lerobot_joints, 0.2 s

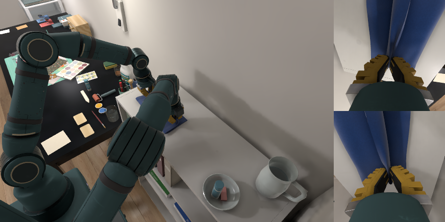R joints -23 48 10 80 -35 59 -39, 600 78 35, 16 -1 -99, 99 -3 16, 2. L joints 5 28 1 94 -25 49 -83, 601 274 36, 16 0 -99, -99 3 -16, 2. Torso joints 149. Camera 250 -358 689, 39 55 -74, 80 -60 -2
{"right_j1.pos": -23.3, "right_j2.pos": 48.4, "right_j3.pos": 10.3, "right_j4.pos": 80.1, "right_j5.pos": -35.5, "right_j6.pos": 59.4, "right_j7.pos": -39.4, "right_grip.pos": 2, "left_j1.pos": 5.4, "left_j2.pos": 27.9, "left_j3.pos": 0.7, "left_j4.pos": 93.7, "left_j5.pos": -25.3, "left_j6.pos": 49.5, "left_j7.pos": -82.9, "left_grip.pos": 2, "t1.pos": 148.5}

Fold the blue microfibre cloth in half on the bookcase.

{"right_j1.pos": -23.4, "right_j2.pos": 48.9, "right_j3.pos": 10.0, "right_j4.pos": 80.2, "right_j5.pos": -35.9, "right_j6.pos": 58.6, "right_j7.pos": -39.1, "right_grip.pos": 3, "left_j1.pos": 5.5, "left_j2.pos": 28.3, "left_j3.pos": 0.7, "left_j4.pos": 93.9, "left_j5.pos": -25.4, "left_j6.pos": 48.5, "left_j7.pos": -82.7, "left_grip.pos": 3, "t1.pos": 148.6}
